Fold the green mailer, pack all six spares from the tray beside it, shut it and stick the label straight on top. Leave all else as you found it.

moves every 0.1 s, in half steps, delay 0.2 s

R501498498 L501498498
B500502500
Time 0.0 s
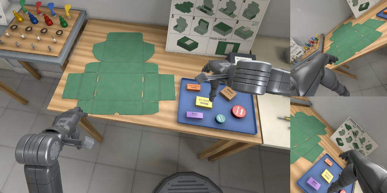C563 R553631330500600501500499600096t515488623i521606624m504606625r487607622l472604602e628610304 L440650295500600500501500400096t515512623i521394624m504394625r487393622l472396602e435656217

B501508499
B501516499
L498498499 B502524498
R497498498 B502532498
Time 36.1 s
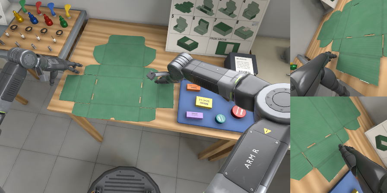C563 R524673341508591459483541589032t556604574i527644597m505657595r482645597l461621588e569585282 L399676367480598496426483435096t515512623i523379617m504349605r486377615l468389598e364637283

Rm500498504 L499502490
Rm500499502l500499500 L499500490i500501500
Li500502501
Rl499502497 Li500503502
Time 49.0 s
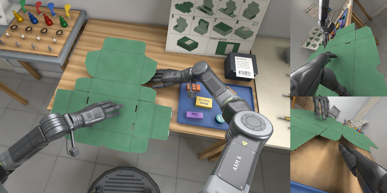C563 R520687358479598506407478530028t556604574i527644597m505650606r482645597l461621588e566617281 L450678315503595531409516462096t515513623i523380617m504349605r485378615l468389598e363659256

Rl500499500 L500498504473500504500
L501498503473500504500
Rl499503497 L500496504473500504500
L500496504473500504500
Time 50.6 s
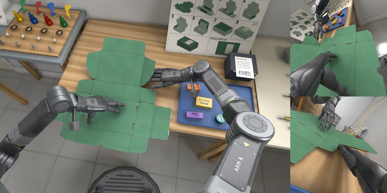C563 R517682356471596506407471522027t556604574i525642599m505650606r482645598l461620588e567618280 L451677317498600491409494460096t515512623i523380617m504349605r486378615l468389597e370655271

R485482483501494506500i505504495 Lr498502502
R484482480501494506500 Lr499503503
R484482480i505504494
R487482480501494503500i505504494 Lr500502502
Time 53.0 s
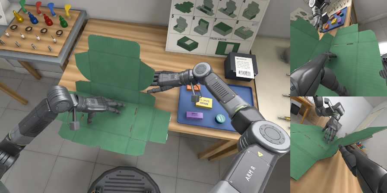C563 R511673346465594504408465515029t556604574i526645595m505650606r482645598l461621588e575616273 L451678317497599490409493460096t515512623i523380617m504349605r489374612l468389597e370655271

R491494473i503500500 Li499505503r492506505
R491496473i504501498 L498504499498500503500i498504502r491506505
R491496473 Li498504502r493506505
R490496472i504501499 Li499500500r497507505
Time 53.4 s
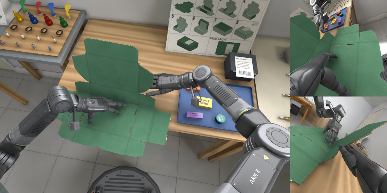C563 R510673341465594504408465515028t556604574i526644596m505650606r482645598l461620588e578615270 L451678316497599490408494460096t515512623i523382619m504349605r484376614l468389597e371655271

R491496470506498499500i504500500 Li500495497r502507504
R491498470508498498500 Li501494496r506504501
R491500470508498498500i504499500 Li501494496r509498498
R493500474508498498500i503499501 Li502494496r509495495
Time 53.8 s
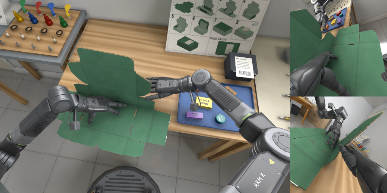C563 R508672336465594506407465515029t556604574i527645595m505650606r482645598l461620588e581614266 L451677316497599490408493461096t515512623i522383619m504349605r483378617l468389598e371655271

R495500478511498498500 Li502494496r505495495
R496500481512498496500i503499500 Li501494496r499495495
R494500484511498498500i503499501 Li499494496r493500499
R496500488509498497500 L498502499i497494496r494503503
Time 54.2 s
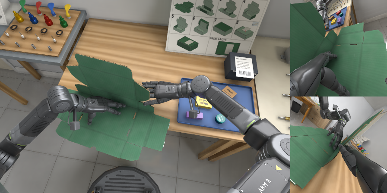C563 R507672332466593511407465512029t556604574i527645595m505650606r482645598l461620588e583614262 L451678316497599490408493460096t515512623i524380618m504349605r493375612l468389598e371655271

R498500492508498498500 Li495494496
Ri503498502 Li495494496r499503503
R499502497504498498500 Lr498506505
Ri504498502 Li502503502r497507505
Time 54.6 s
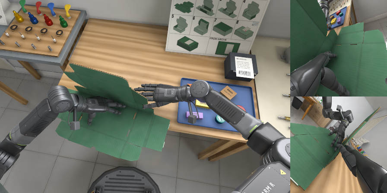C563 R507672331467593517407465510029t556604574i527645595m505650606r482645598l461621588e585614260 L451678316496599489408492460096t515512623i521375615m504349605r487375613l468389598e371655271

Ri504498502 Li503506504r497508506
Li503505503r496510505
Ri504498503 Lr496509504
R498498499i504498503 Li501498499r496502500
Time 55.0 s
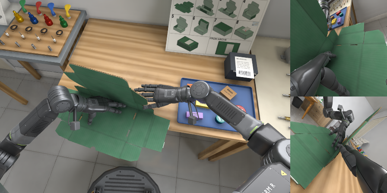C563 R507673330468593517407466510028t556604574i527644596m505650606r482645598l460621588e585614260 L451678316497599490408493461096t515512623i521380617m504349605r486377616l468389598e371655271

R501498503 Li502494496r497500498
R503496509i503499501 Li503494496r498498497
R506496516i503499501e493494510 Li503494496r500500498
R508494522 Li502494496r502501500
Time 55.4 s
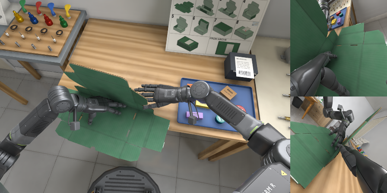C563 R507673331468593517406466510028t556604574i527643597m505650606r482645598l460621588e584614260 L451678316497599490408493461096t515512623i522380618m505349605r484377615l468389598e371655271

R510498525 Li500494496r503503503
R511502524i502501498 Li497494496r503505505
R513504525 Li497497498
R513504525i500500499 Li499503502r501506505
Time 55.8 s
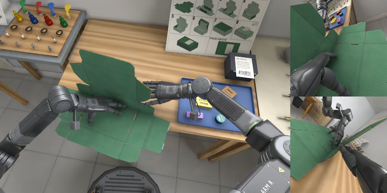C563 R509672335468593517406466509027t556604574i528642599m505650606r482645598l460621588e582614263 L451678317496599490409493460096t515512623i524376615m505349605r486376614l468389598e371654271

R510506521i500500499l500499500 Li500506504r499507504
R508506517 Lr497507503
R504506512i500502498l500503497 Lr495503501
R503504509l499504495 Lr494501499
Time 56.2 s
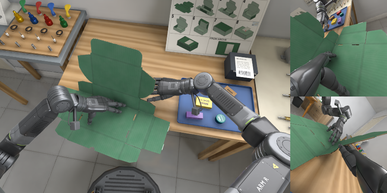C563 R512674340468593517406466509027t556604574i528641599m505650606r482645598l461619590e580615266 L451678317497599490409493460096t515512623i522378616m505349605r488378617l468389598e371654271

Lr494500498
Ri500501499 Lr495500498
Ri499500500 Li500501501r498501500
Li501501500r502502502
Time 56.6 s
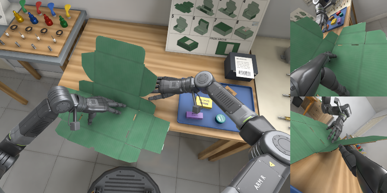C563 R513675342468593517406466509028t556604574i527643597m505650606r482645598l460621588e580616266 L451678316497599490408493461096t515512623i522379617m505349605r483377614l468389598e371654271

Lr505505505
Li501502501r508505504
R499498497499502502500i501502498 Li500503502r508505504
R502498494496504500500 Li499501501r507507504
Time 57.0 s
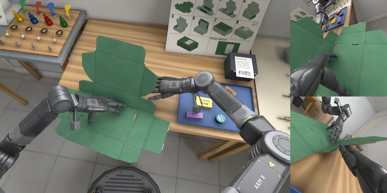C563 R513675342468593517406466509027t556604574i526642598m505650606r482645598l460620588e580616266 L451678317497599490409493460096t515512623i523380617m505349605r485377615l468389598e371654271

R504500493493506500500i501501499 Li498501501r504507504
R507502493488510500500 Li497501500r499505502
R510506495486512500500 Li498499500r494500499
R512508496486512500500 Li499498499r490496496
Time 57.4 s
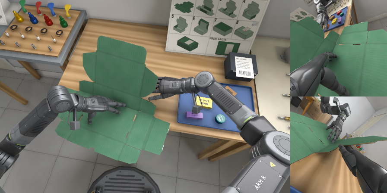C563 R513675341468594515407466513028t556604574i527643597m505650606r482645598l460620588e580616266 L451678317497599490409493460096t515512623i523381618m505349605r491378617l468389598e371654271

R514510500488510500500 Li500501501r489496496
R516514505491508499500 Li502503502r489499497
R514516511 Li504503502r496503501
R510514514 Li505503502r501505504
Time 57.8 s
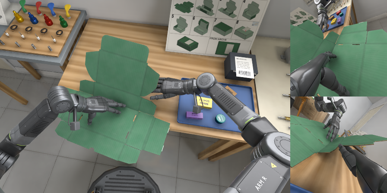C563 R516678340469595509408468524028t556604574i527643597m505650606r482645598l460620588e580616266 L451678316497599490409493460096t515512623i521380617m505349605r481375613l468389598e371654271

R505510510m500499500e492502512 Li506502501r507505505
Rm500503496 Li504500500r511505504
Li502496497r511506504
R498496499 Li497494496r511507504
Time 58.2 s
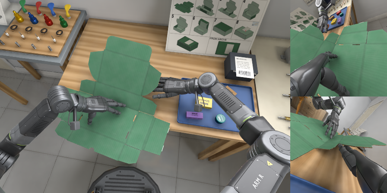C563 R518681343469595508408468525027t556604574i527643597m505648608r482645598l460621588e579617267 L451678317497599490409493460096t515512623i526382619m505349605r483377615l468389598e371654271

Ri499500500 Li493494496r506507504
R504496498 Li490494495r501506503
R522494495 Li496496497r493501500
R546490492 Li502500500r489496497
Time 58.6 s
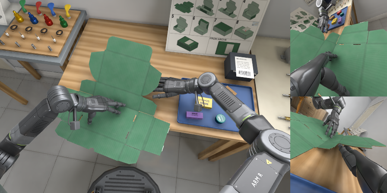C563 R518681343469595508408468525028t556604574i527643597m505650607r482645598l460621588e579617267 L451678317497599490409493460096t515512623i521379617m505349605r493378617l468389598e371654271

R569488485 Li505501501r489495496
R579488477 Li504501501r489496495
R567486467498502499500 Li505498499r492499497
R542484453498504499500e535474453 Li507497498r496503501
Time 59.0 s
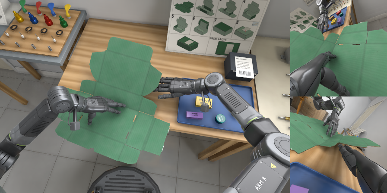C563 R526679341469595508408468525028t556604574i526643597m505650606r482645598l460621588e581616264 L451678316497599490409493460096t515512623i520379617m505349605r484375614l468389598e371654271

R512480437498510496500 L497500501i506497498r502506505
R493480422497516493500l500502497 L497496501r508505505
R480478406497518491500l500499500 L498494499i498497498r511505504
R473478397497518491500 L498494499i496501501r511506504
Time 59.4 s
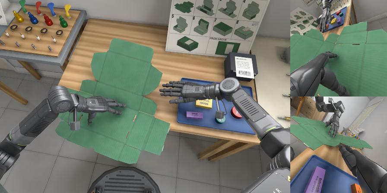C563 R536676331471595508409470529028t556604574i526643597m505650606r482645598l460621588e590610251 L451678317496599490409493460096t515512623i527378616m505349605r481375613l468389598e371654271

R468478391495518492500l499503496 L499494502i496502501r509507504
R462482392497516493500 L500496507i498503502r503505503
R459488397497516493500 L501498513i499501501r494501501
R457492408497516493500l500503496 L502500516r490496497
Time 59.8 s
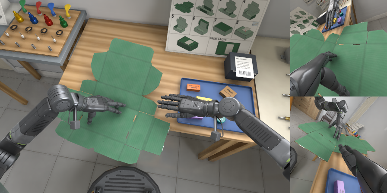C563 R531673311479597509412477542028t556604574i526643597m505650606r482645598l461619590e596602233 L451677317496599489409492460096t515512623i524379617m505349605r494381618l468389598e371654272

R452494424498510499500 L501500517r489495496
R446500439500504504500 L501500520r489495495
R435514453503496509500 L502498523r490495495
R424526458505492510500 L502498523r497496497
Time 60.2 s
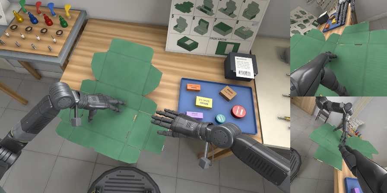C563 R522671294482598510416479549028t556604574i526643597m505650606r482645598l461621588e597598224 L452677320496599489409492460096t515512623i523381618m505349605r484378615l468389598e373653274

R414534464507490514500 L500498522r506499501
R410536466507492514500 L501498520r511504505
R417534466506494513500 L502500518r511505504
R429528466507498512500 L502500516r511507504
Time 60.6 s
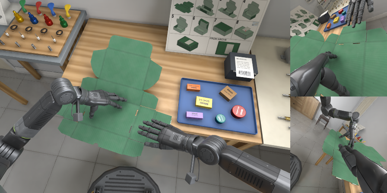C563 R507677287474596513415471545028t556604574i526643597m505650606r482645598l461621588e596604231 L452677324496599489409492460096t515512623i523381618m505349605r482374613l468389598e375652276

R440524468505500510500 L500502514r507507504
R445524467505504510500 L501502513r500505503
R451524469506508509500e481574466 L501502510r490502500
R451526466506512509500 L500502512r489494496
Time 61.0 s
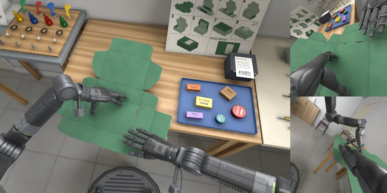C563 R493682281466593516417463542028t556604574i526643597m505650606r482645598l461621588e593617231 L453676327496599490409492460096t515512623i523381618m505349605r495381618l468389598e376652278

R442530460507512512500 L498502511r489495496
R438534453507514512500 L497502508r489494495
R439536451507514512500 Lr491495496
R446532455506512509500 Lr497497498
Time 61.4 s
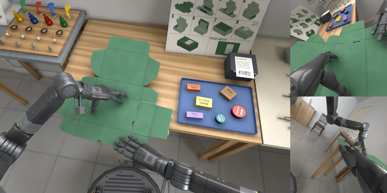C563 R482688274461589522424455546028t556604574i526643597m505650606r482645598l461621588e586635219 L453677329496599489409492460096t515512623i523381618m505349605r483377614l468389598e377651279

R459524464506508506500l500499501 Lr505501502
R473514475504506505500l499502497 Lr508504504
R486508489 Lr507504503
hold
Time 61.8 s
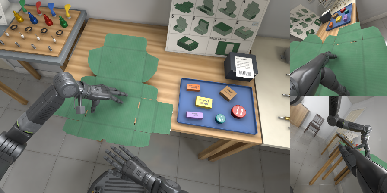C563 R473693266458586529430449550028t556604574i526643597m505650606r482645598l461620589e577646204 L453677329496599489409492460096t515512623i523381618m505349605r481374613l468389598e377651279

hold
hold
hold
hold
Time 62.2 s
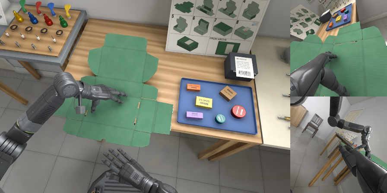C563 R472694265457585530431448550028t556604574i526643597m505650606r482645598l460621588e576646203 L453677329496599489409492460096t515512623i523381618m505349605r486378615l468389598e377651279

hold
L499500502
hold
R499500502
L499500502
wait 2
R503504499 L499490494
R504510498 L500480486500502500500
R506520499 L500480486501510498500
